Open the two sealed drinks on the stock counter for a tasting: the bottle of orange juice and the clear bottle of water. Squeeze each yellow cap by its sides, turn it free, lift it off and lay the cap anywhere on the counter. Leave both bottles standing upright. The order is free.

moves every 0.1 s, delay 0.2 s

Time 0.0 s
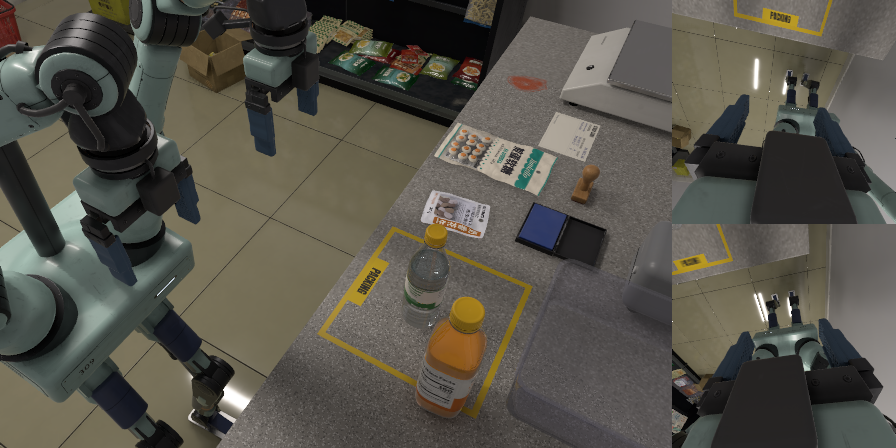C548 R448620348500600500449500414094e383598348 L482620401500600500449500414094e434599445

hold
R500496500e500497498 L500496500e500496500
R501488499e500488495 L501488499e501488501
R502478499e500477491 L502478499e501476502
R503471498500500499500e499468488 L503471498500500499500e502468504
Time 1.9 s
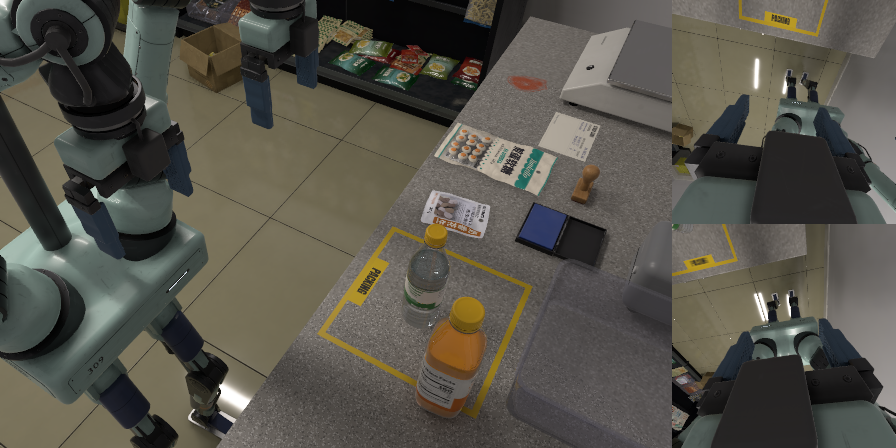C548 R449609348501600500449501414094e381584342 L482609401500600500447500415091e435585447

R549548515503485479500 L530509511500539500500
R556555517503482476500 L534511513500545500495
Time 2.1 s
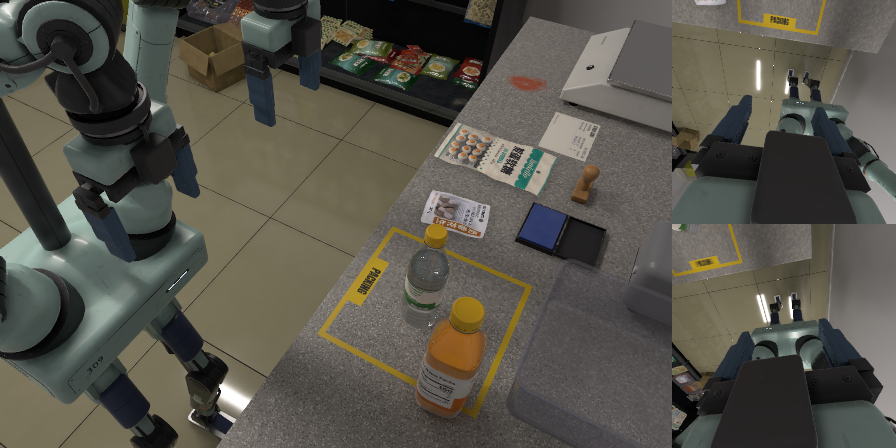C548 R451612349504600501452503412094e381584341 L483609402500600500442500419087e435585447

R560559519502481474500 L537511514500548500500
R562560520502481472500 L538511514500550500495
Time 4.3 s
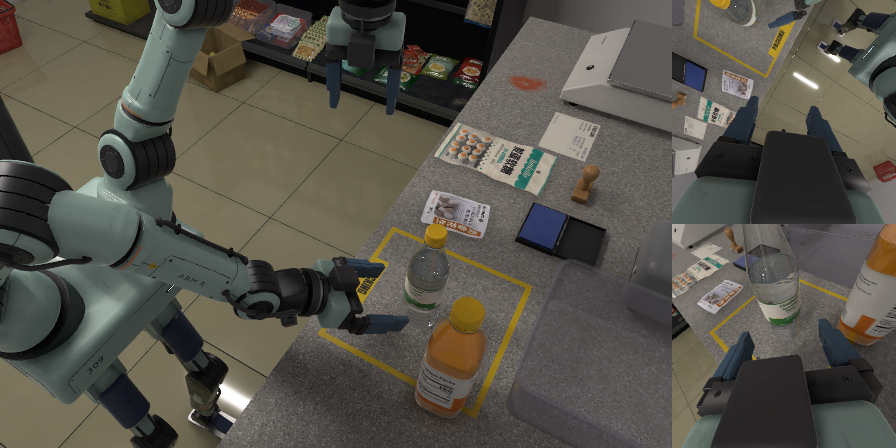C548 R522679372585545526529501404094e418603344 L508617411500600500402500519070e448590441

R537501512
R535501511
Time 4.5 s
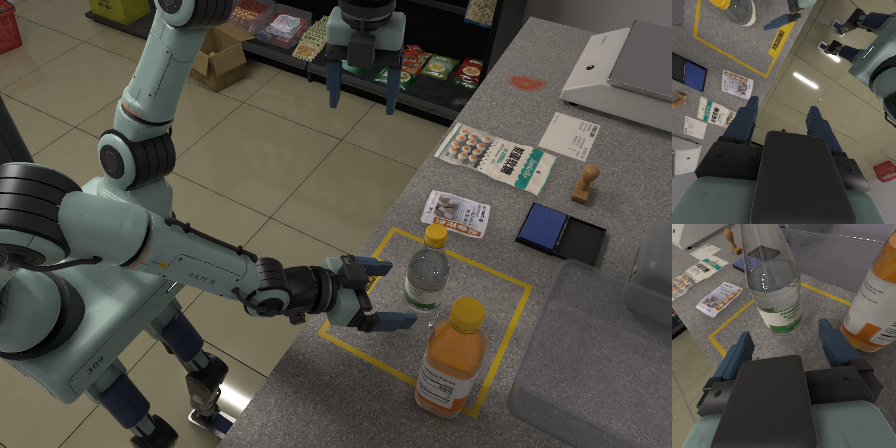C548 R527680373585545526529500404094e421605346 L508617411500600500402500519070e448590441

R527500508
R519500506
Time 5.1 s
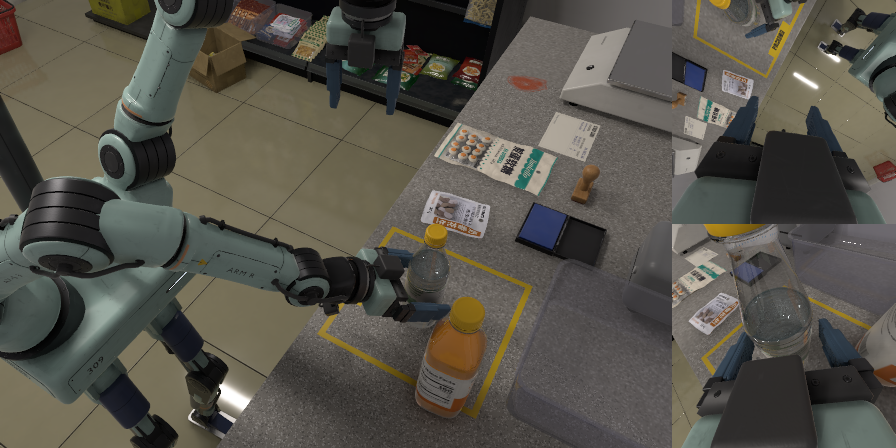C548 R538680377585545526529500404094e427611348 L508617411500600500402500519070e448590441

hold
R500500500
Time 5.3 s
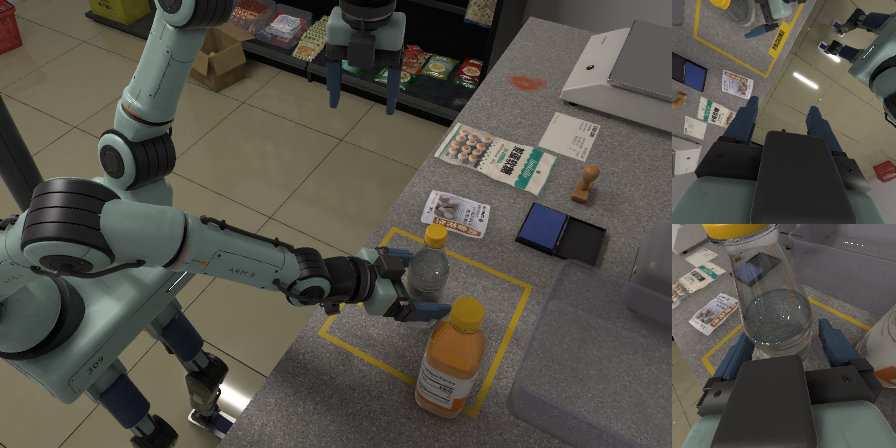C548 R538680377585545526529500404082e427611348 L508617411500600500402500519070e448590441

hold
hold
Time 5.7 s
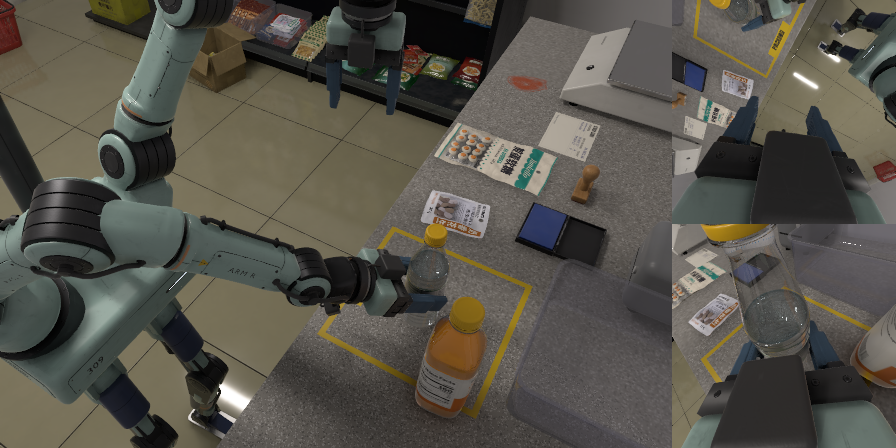C548 R538680377585545526529500404062e427611348 L508617411500600500402500519070e448590441

R498497502 L504513493500512500500
R493495504 L509526485500524500500
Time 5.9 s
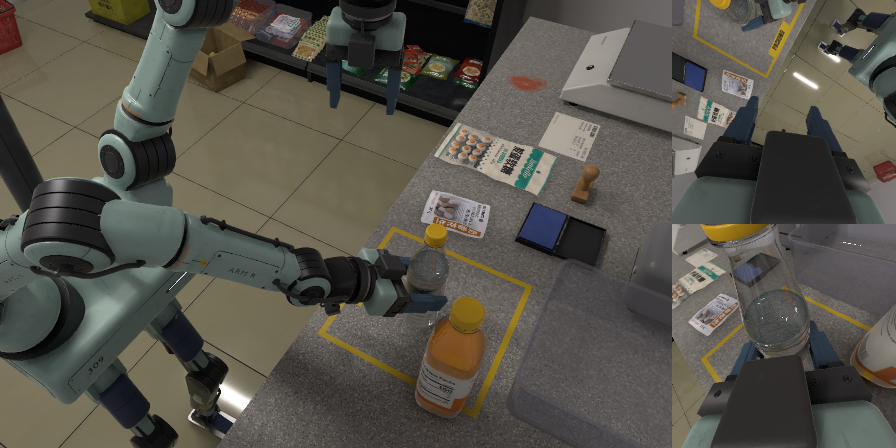C548 R538680377585545526529500404062e427611348 L509617411500600500402500520070e448590441

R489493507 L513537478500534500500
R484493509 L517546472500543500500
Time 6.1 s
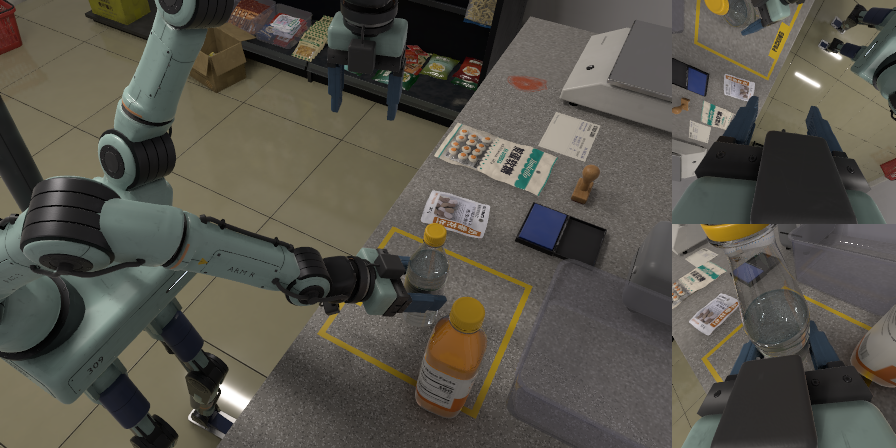C548 R537680377585546526529500404062e427611348 L510620409500600500405500530070e448590441

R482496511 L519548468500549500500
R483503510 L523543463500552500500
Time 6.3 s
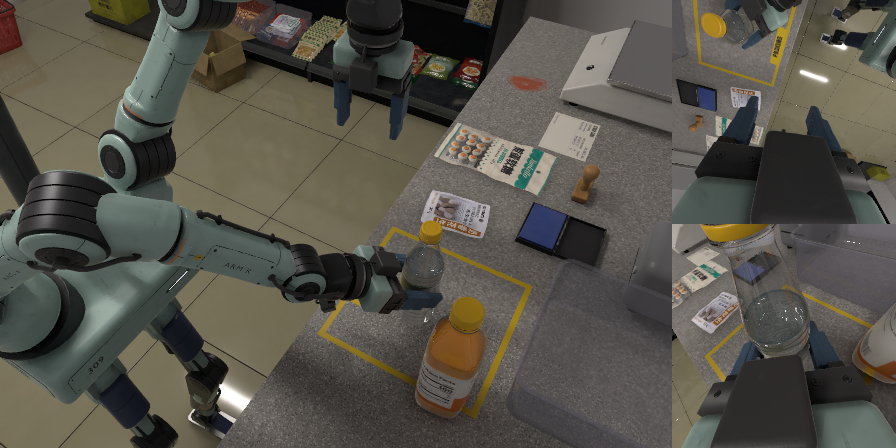C548 R535678378585545526529500404063e425608350 L512627405500600500413500550070e450591439

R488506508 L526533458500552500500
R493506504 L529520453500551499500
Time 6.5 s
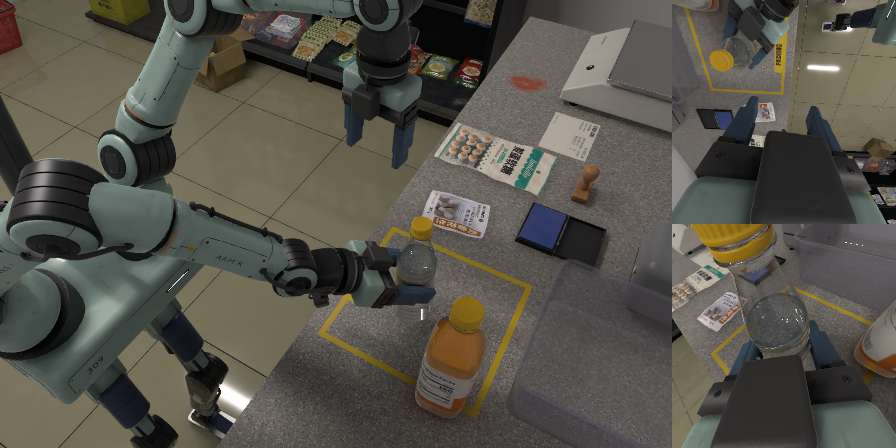C548 R533678380586545526529500404064e424607351 L515633401500600500426499567070e452592438

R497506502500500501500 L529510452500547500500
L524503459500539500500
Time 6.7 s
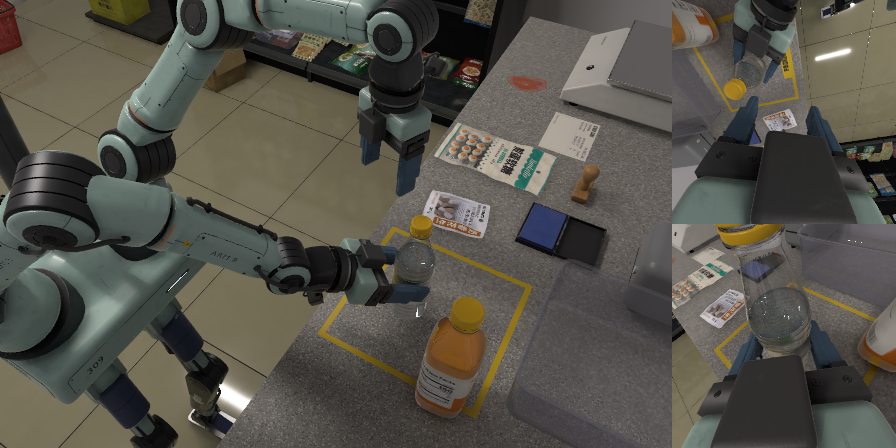C548 R531679381586545526529500404067e423606353 L520639392500600501454499589070e459598431

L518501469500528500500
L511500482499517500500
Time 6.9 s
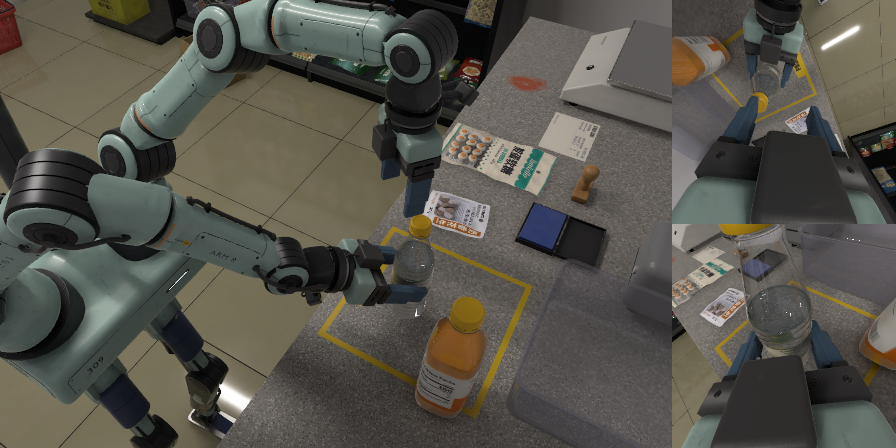C548 R531680381585545526529500404068e424606353 L524639385500600501476499597070e465604423

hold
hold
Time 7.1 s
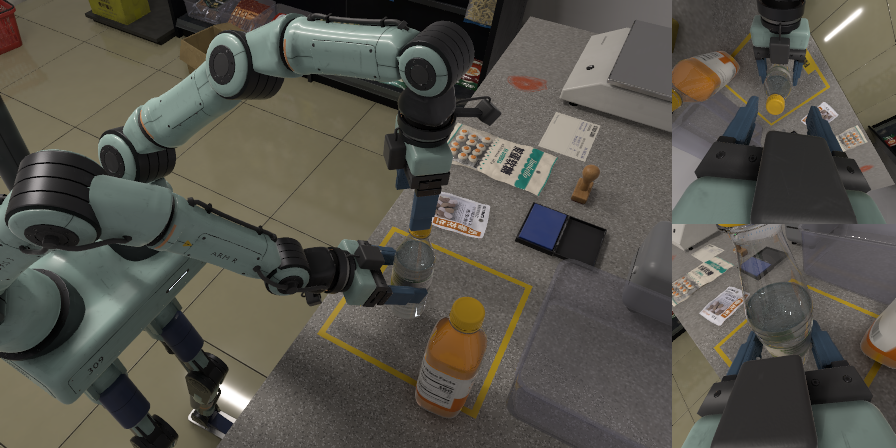C548 R531680381585546526529500404068e424606353 L526639382500600501486499599070e467606420

L500500499500501499500
hold
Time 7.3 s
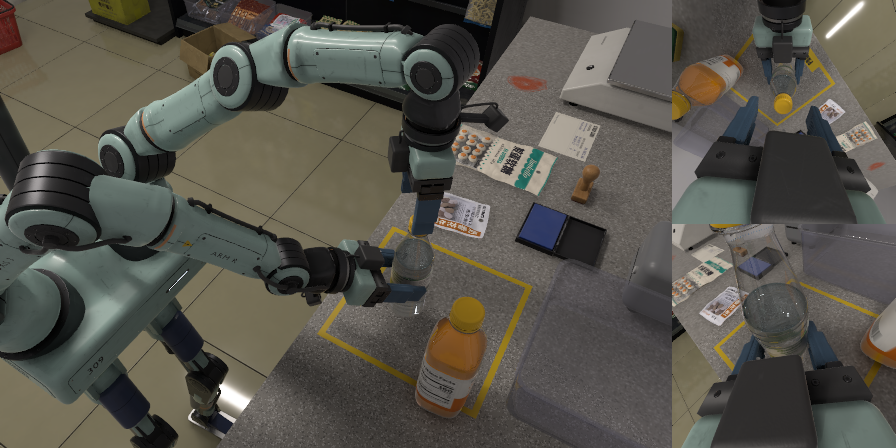C548 R531680381585546526529500404059e424606353 L527639380500600500491500600070e468609416

hold
hold
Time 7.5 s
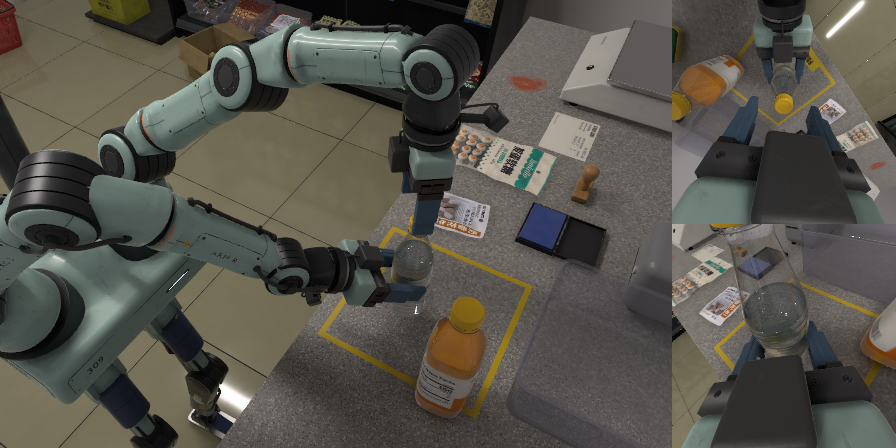C548 R531680381585546526529500404059e424606353 L527640380500600500491500600070e468609416

hold
R500499500500500500515 L503504501500500500495
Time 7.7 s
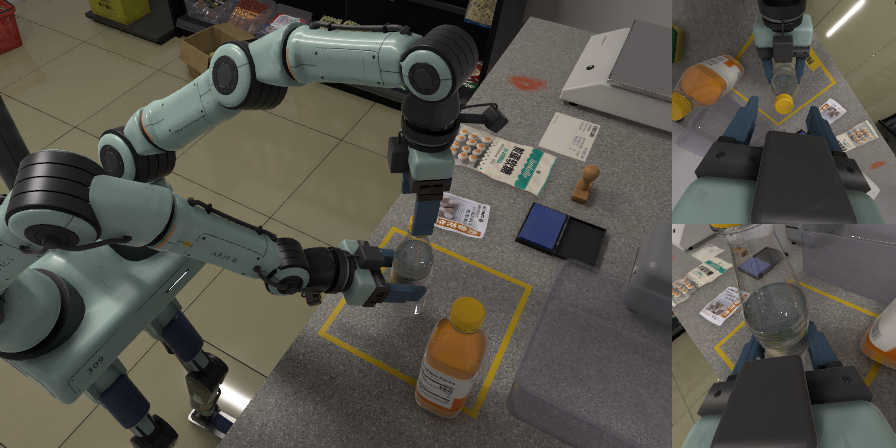C548 R531680381585546526529500404059e424606353 L527640380500600500491500600070e468609417

L505510501500500500485
R502499501 L506517501
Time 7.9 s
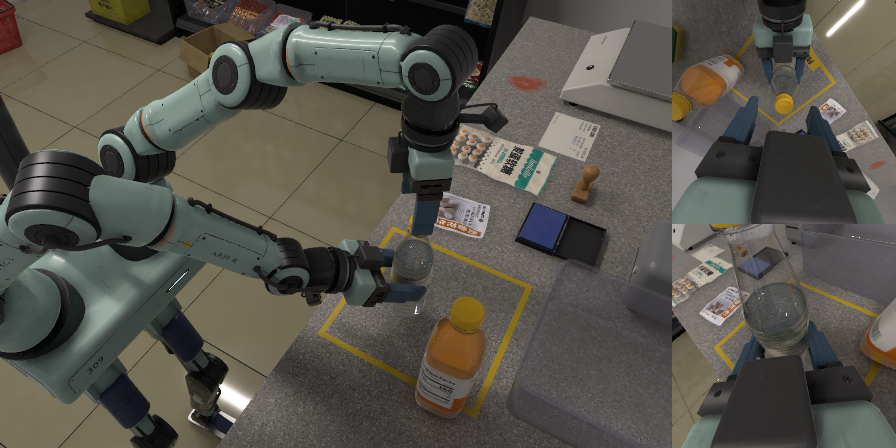C548 R531680381585546526529500404059e424606353 L527640380500600500491500600066e468609417

R505500502 L505521500500500501496
R508500503 L503519500
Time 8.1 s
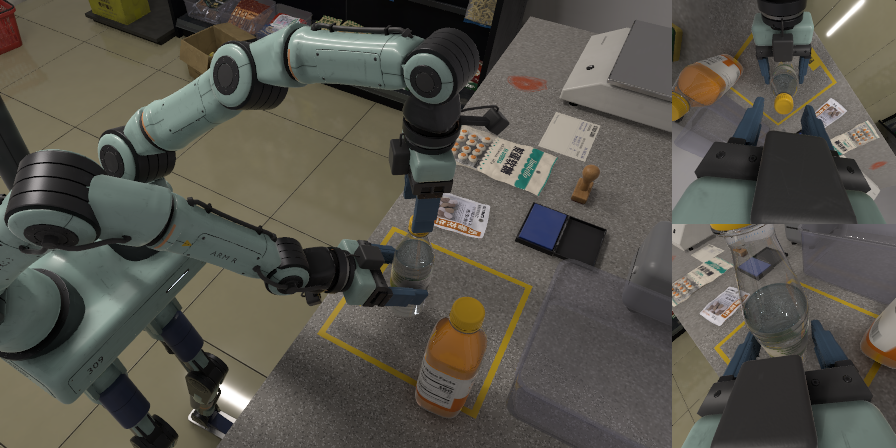C548 R531680381585546526529500404074e424606353 L528642380500600500491500600055e468609417

R510500503 L501516500
hold
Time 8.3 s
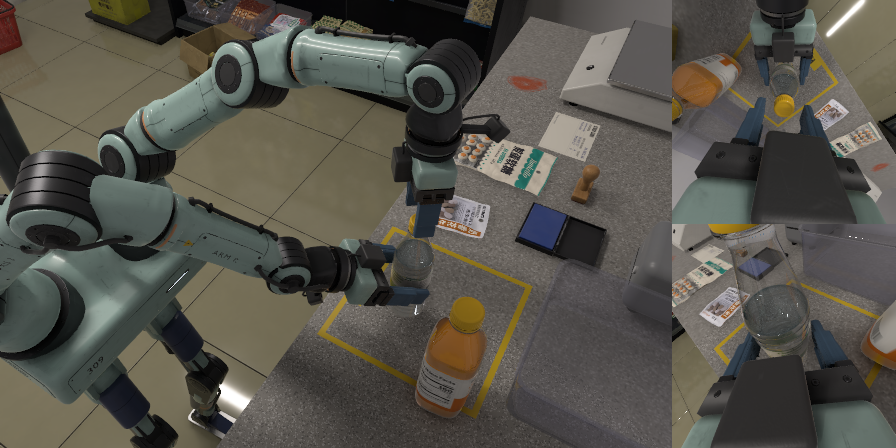C548 R531680381585546526529500404074e424606353 L529645380500600501491499600051e469609418

L500505500
hold
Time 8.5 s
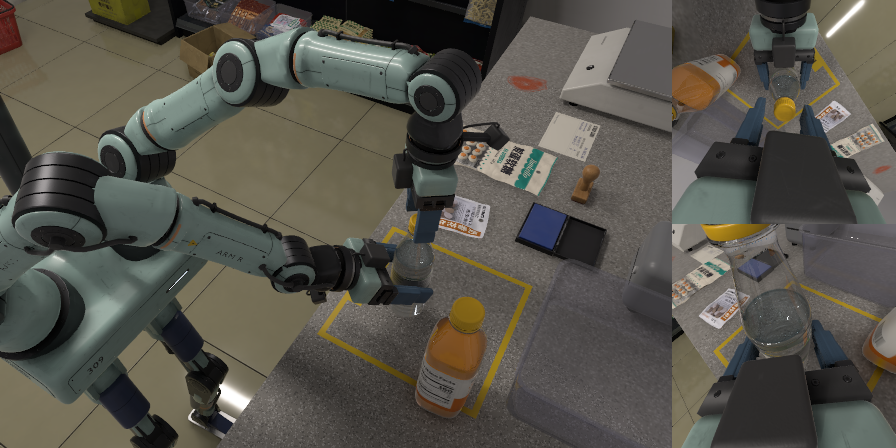C548 R533680382585546526529500404074e425607353 L529647380500600500491499600051e469609419

R501500500500500500482
hold
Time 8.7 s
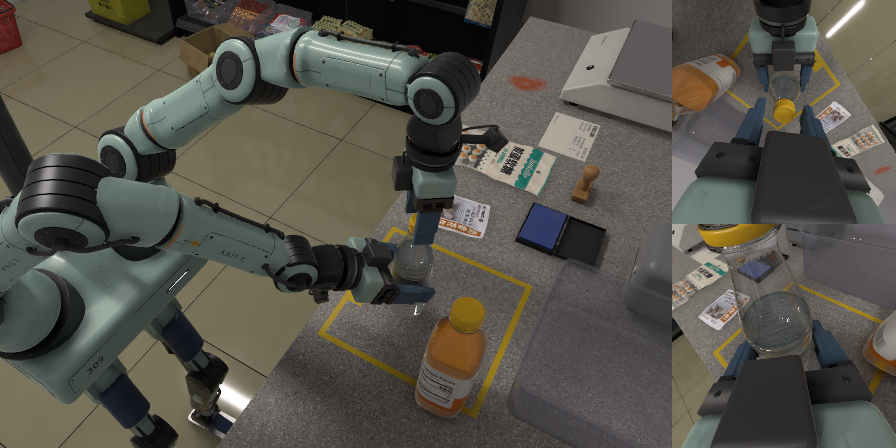C548 R534680382585546526529500404074e425608353 L529648380500600500491500600051e469609420

hold
hold
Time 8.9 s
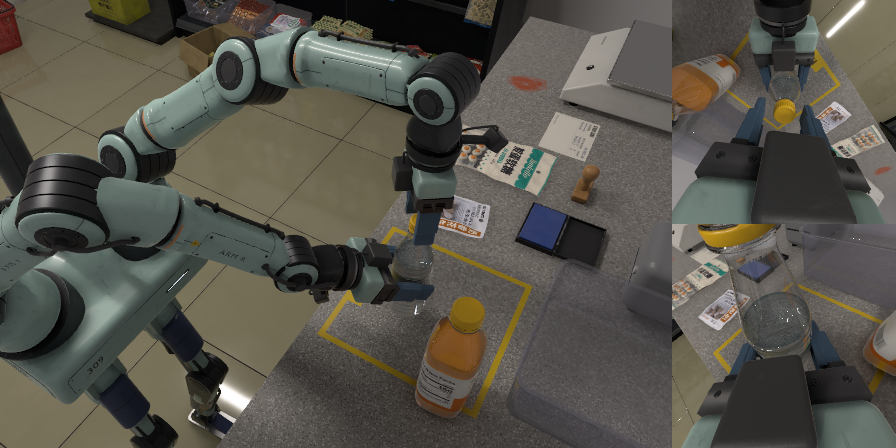C548 R534680382585546526529500404063e425608353 L529648380500600500491500600051e469609420

R500500500500500500493
hold
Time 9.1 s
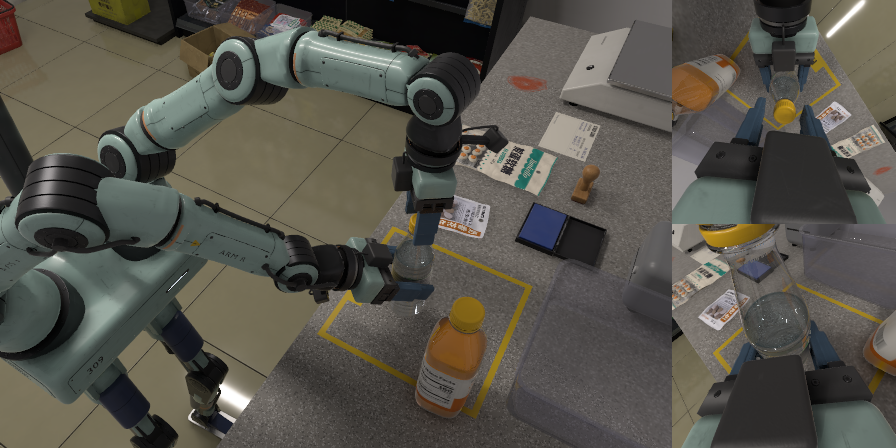C548 R534680382585546526529500404063e425608353 L529648380500600500491500600051e469609420

hold
L500500500500500500489
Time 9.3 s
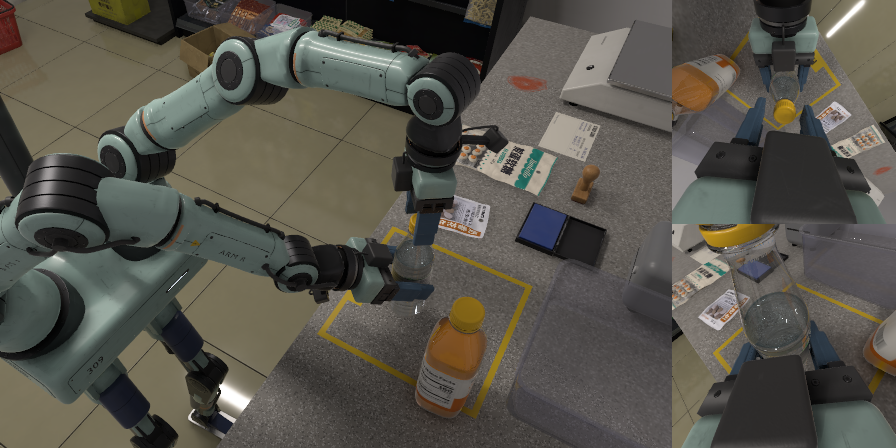C548 R534680382585546526529500404062e425608353 L529648380500600500491500600051e469609420

R500500500500500500504 L500500499500500500460
L500499499500500500460
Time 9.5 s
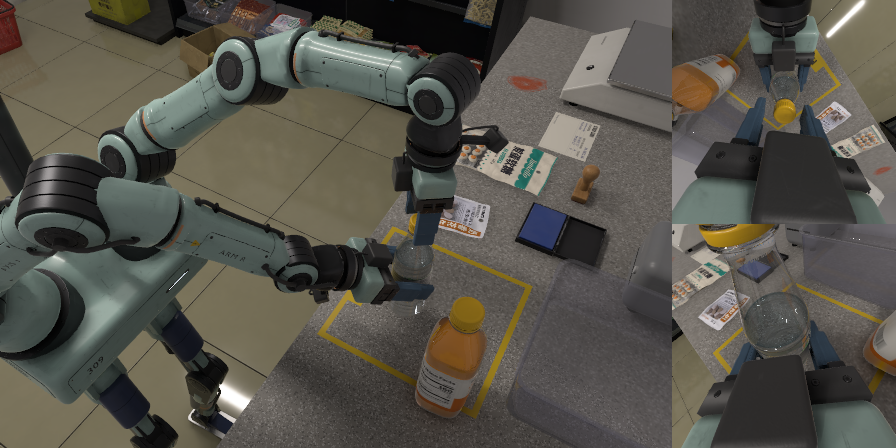C548 R534680382585546526529500404062e425608353 L529648380500600500491500600040e469609420

hold
hold
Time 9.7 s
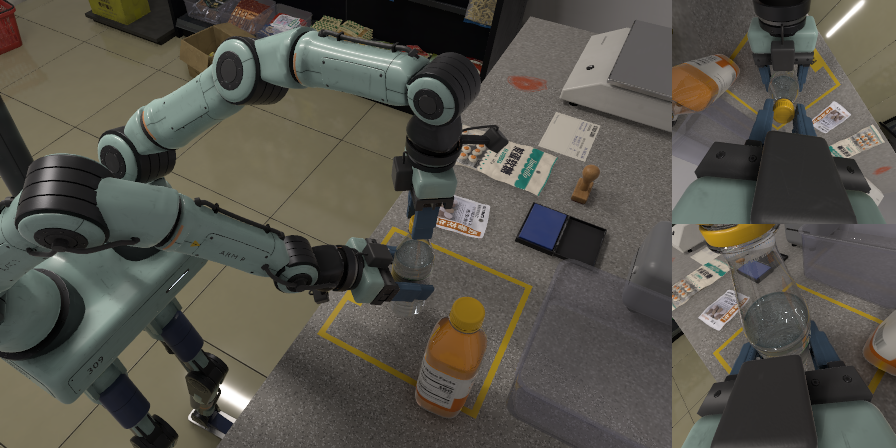C548 R534680382585546526529500404062e425608353 L529648380499600501491499600031e469609419

L500500499499498500500
L500500499499488500500
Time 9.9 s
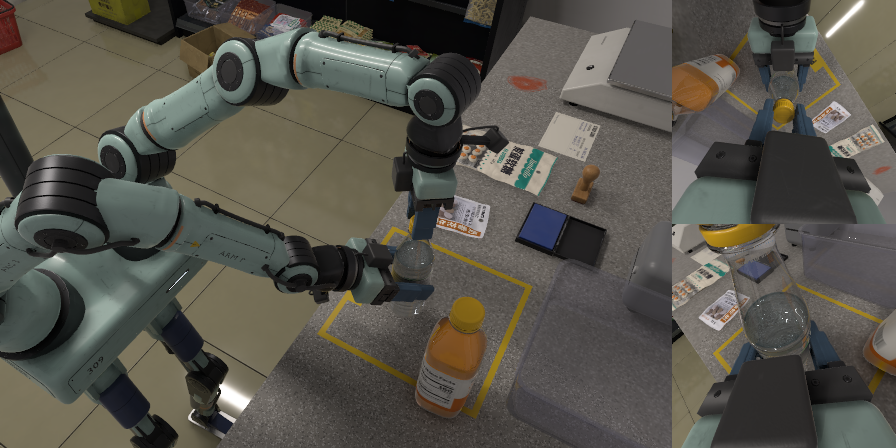C548 R534680382585546526529501404063e425608353 L529648380499600501491499600031e469609419

L500500499499474500500
L500499499499456500500
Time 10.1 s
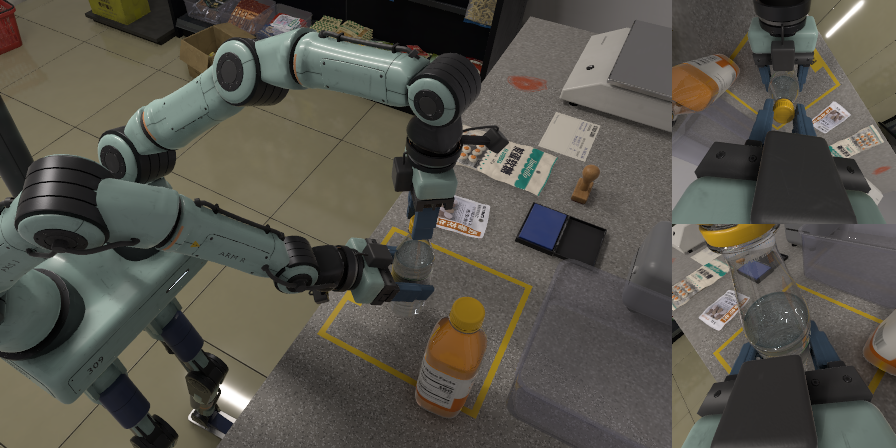C548 R534680382585546526529501404063e425608353 L529648380499600501490499600031e469609419

L500499499500442499500
L500499499500433499500
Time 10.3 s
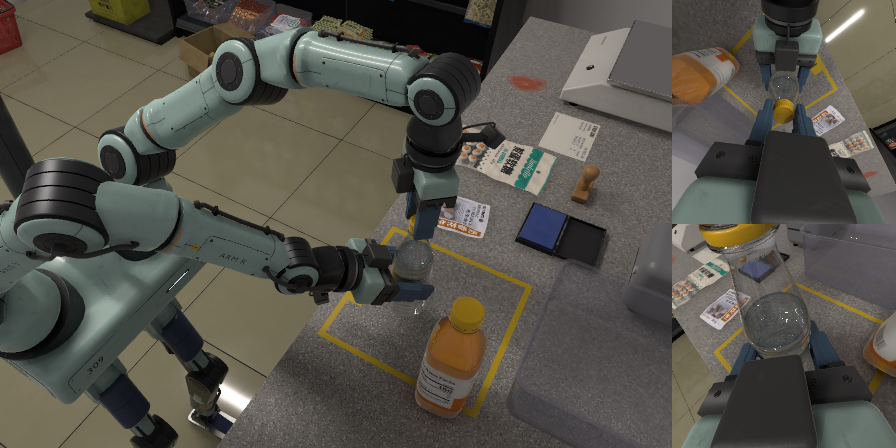C548 R533680382585546527530501405063e425608352 L529648380499600501477499597031e469609419

L500499499500430500500
L500499500500430500500
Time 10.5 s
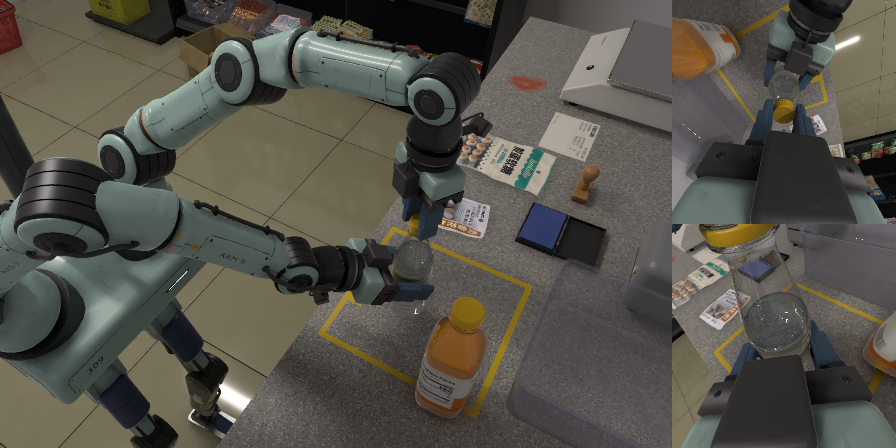C548 R534680382585546526530500404063e425608352 L529648380500600501448499585031e468608419

L500499500500430500500
L499499500500430500500
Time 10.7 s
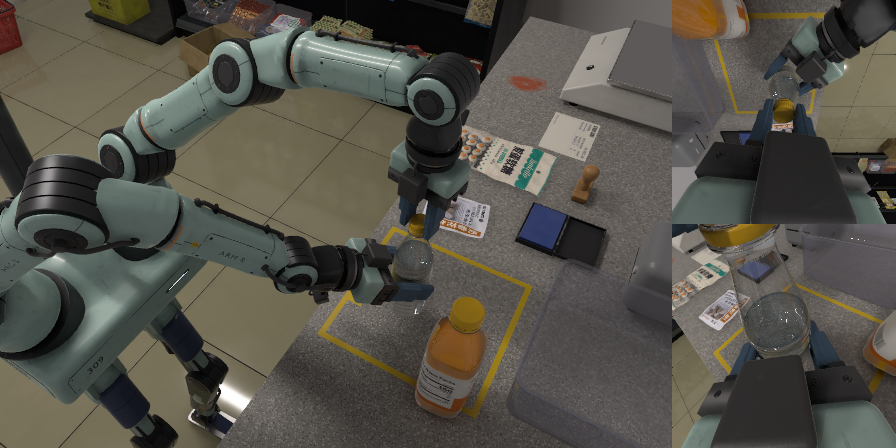C548 R534680382585545526529500404063e425608353 L529648380500600500419500559031e468608418

L499499500500429500500
L499499500500429500500
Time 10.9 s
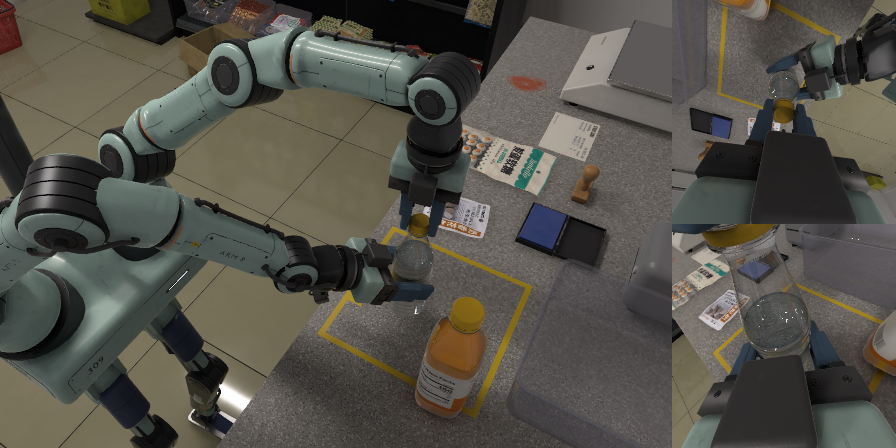C548 R534680382585545526529500404063e425608353 L529648380500600500403500525031e467608418

L499499500500429500500
L499500500500430501500
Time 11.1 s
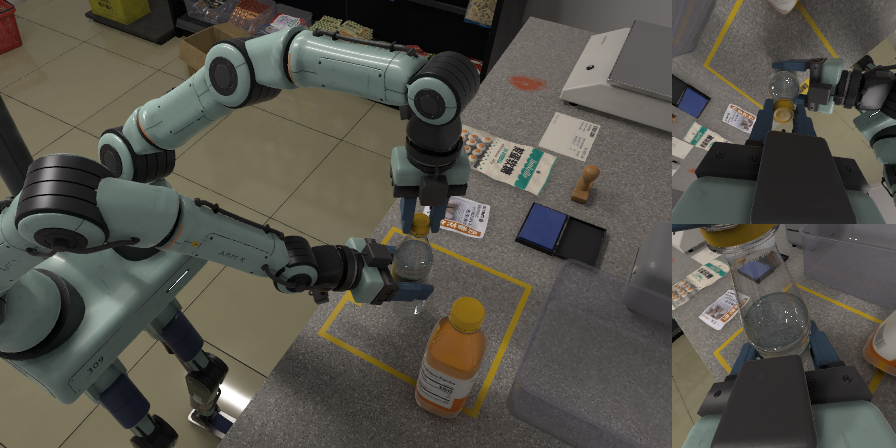C548 R533680382585545526529500404063e425608353 L529648380500600500403500476031e466607417

L499500500500430501500
R501501501 L499500500500430501500
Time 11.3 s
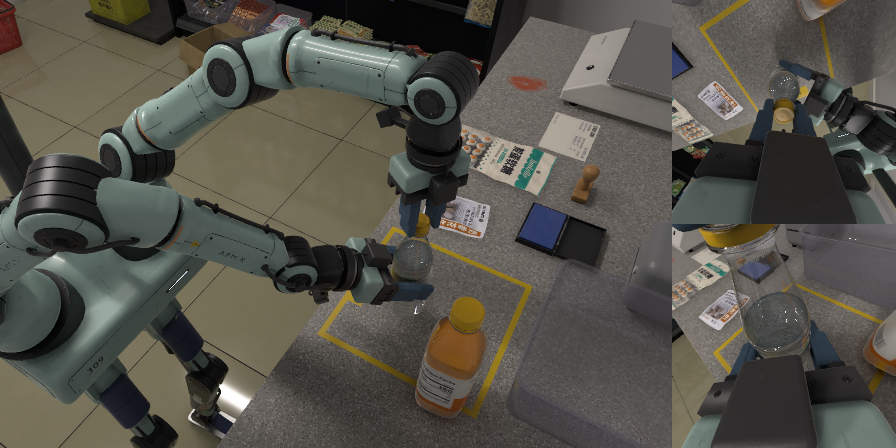C548 R533680382585545526529500404063e425608353 L529648380500600500414500450031e466607417

L499500499500430501500
L498500499500429501500
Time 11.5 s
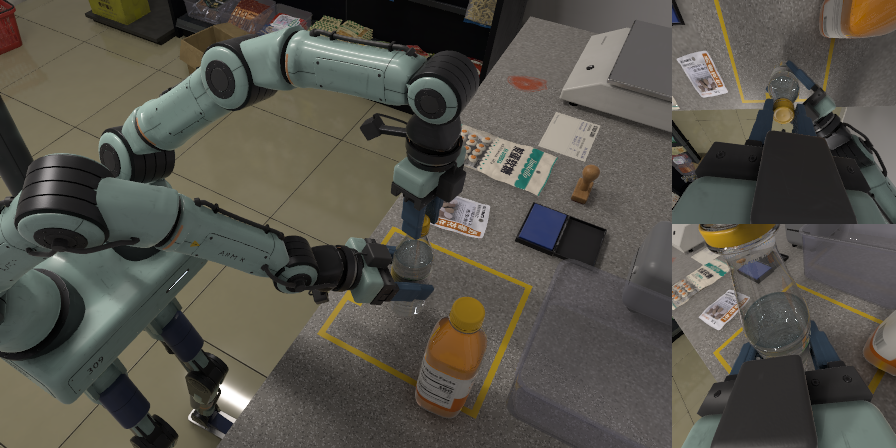C548 R533680382585545526529500404063e425608353 L529647380500600500439500421031e466606416

L498500499500429501500
L498500499499429501500
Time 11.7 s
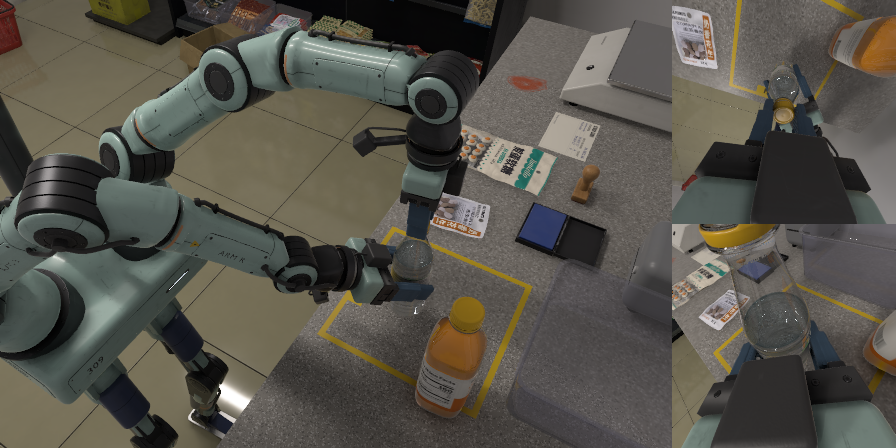C548 R533680382585545526529500404063e425608353 L529647380501600500473500404031e465606415

L498500499499430501500
L498500499499430501500
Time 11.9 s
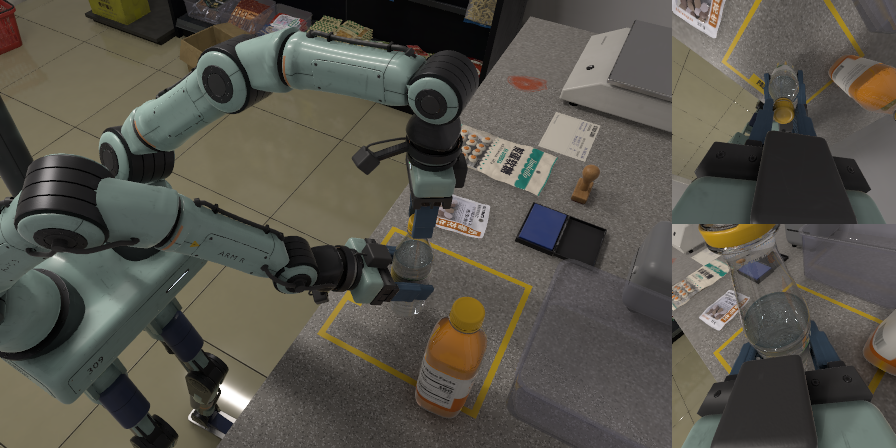C548 R533680382585545526529500404063e425608353 L529647380501600501512501401031e465606414

L498500498499430501500
L499500498499430501500
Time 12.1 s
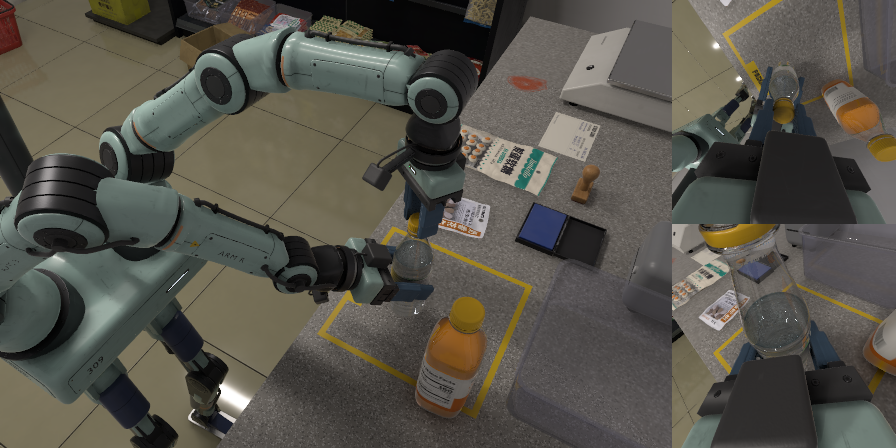C548 R533680382585545526529500404063e425608353 L529647381501600501556500417031e464606413

L499499498499430501500
L499499498499430501500
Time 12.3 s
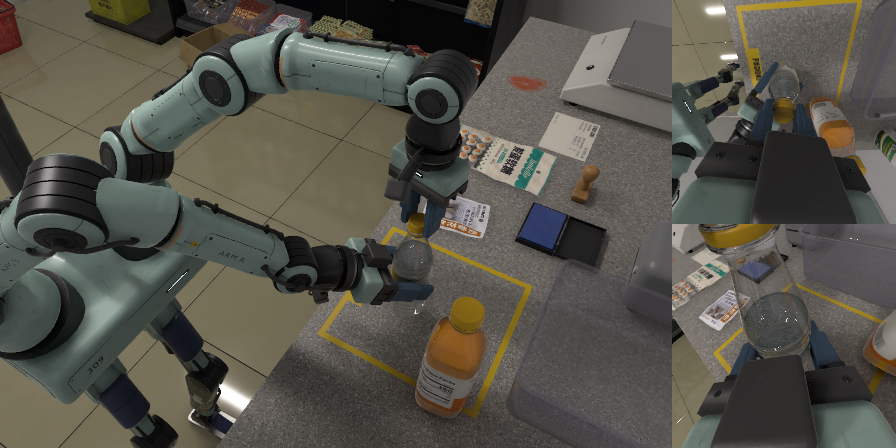C548 R533680382585545526529500404063e425608353 L529647381501600501578500437031e464606413

L499498498499432501500
L499497498499443500500
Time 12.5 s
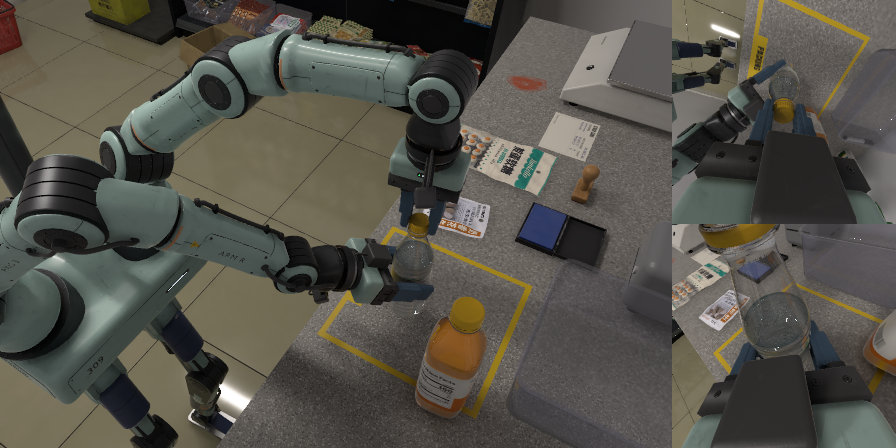C548 R534680382585546526529501404063e425608353 L529647381500600501598500480031e463606411

L499495498499458500500
L499496498499475500500
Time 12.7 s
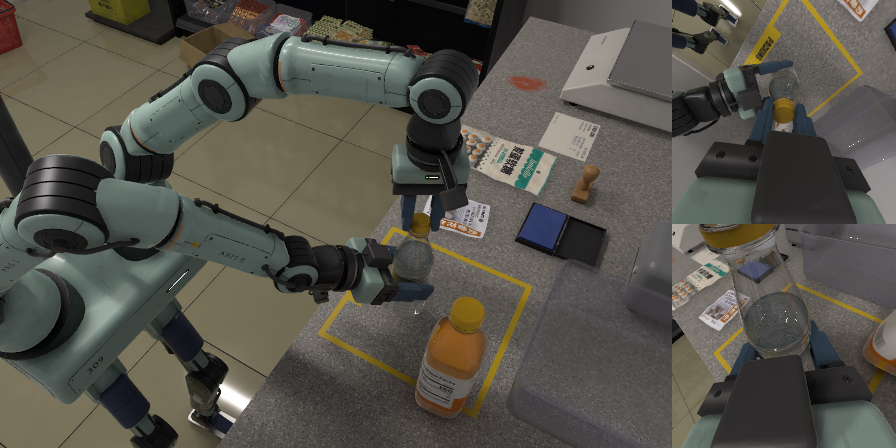C548 R534680382585546526529501404063e425608353 L529647381500600501599500515031e463606410

hold
hold
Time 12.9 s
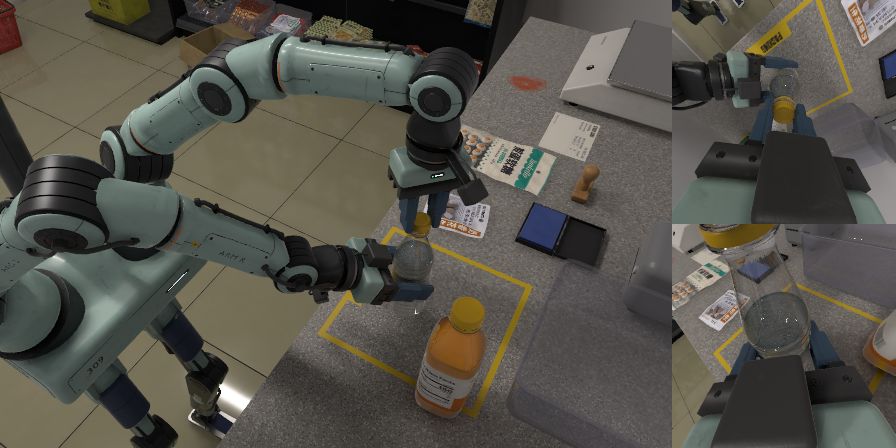C548 R534680382585545526529500404063e425608353 L529646380500600500595500530031e463606410

hold
hold
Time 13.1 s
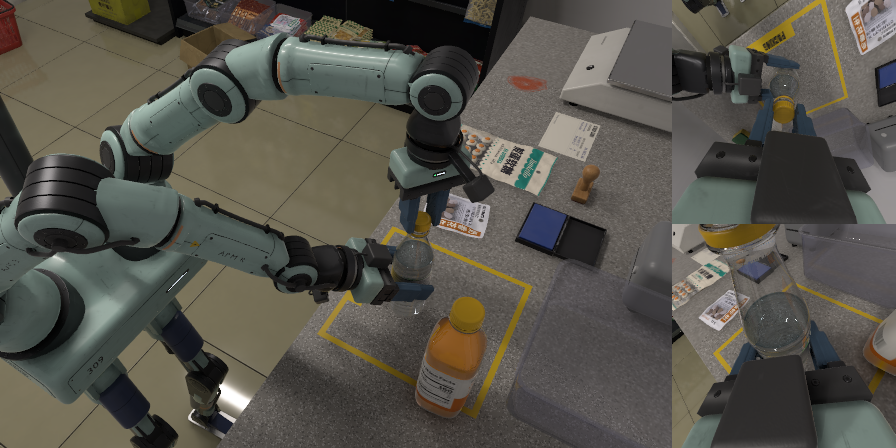C548 R534680382585545526529501404063e425608353 L529646380500600500593500536031e463606410

hold
hold
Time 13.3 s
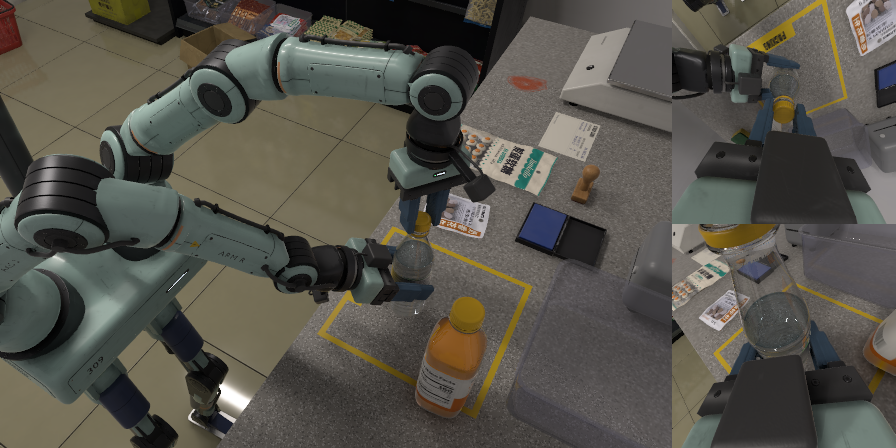C548 R533680382585545526529501404063e425608353 L529646380500600500593500537031e463606410

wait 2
R501501501499500500531 L500499499
L500496499
L499493501
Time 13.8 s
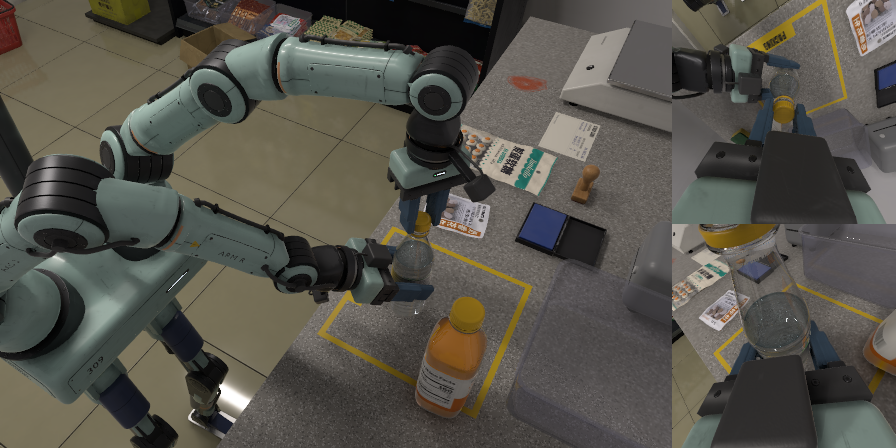C548 R534680382585545526529501404063e425608353 L529646380500600500593500537031e463606410

R500500499 L498490509500506500500
L495490519500514500500
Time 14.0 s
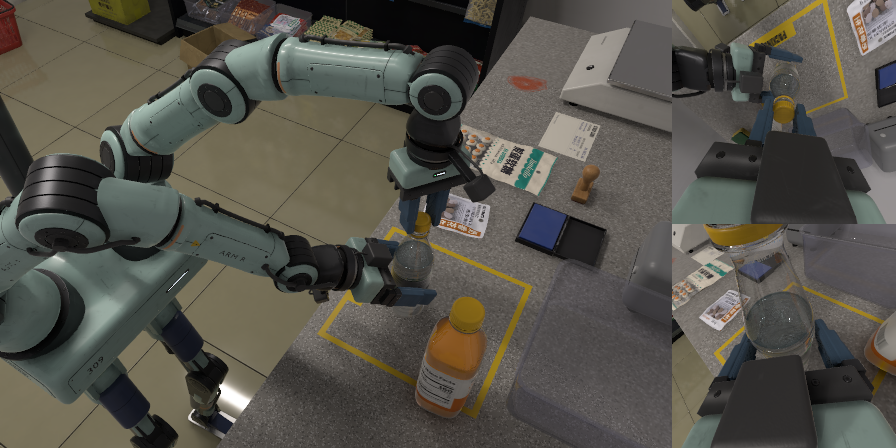C548 R534680382585545526529500404094e425608354 L529645380500600500593500536031e463607410

L492496534500527500500
R499499500 L489508545500539500500
